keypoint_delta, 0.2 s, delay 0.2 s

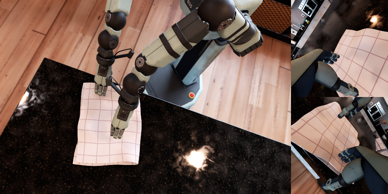R -48 832 323, 1 100 4, -23 4 -97, 74, tips 13 -5 104, 18 83 105, 3 81 105, -10 83 102. L 7 787 161, 1 100 5, 32 -5 95, 81, tips 13 10 103, 18 -89 104, 3 -90 105, -10 -90 102. Camera 1765, 13 94 31, 99 -13 0

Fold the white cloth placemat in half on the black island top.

R499503500502498507499501499t500500500i500500500m500502501 L428503465522494506495505518t500500501i500500500m500501499r500499500
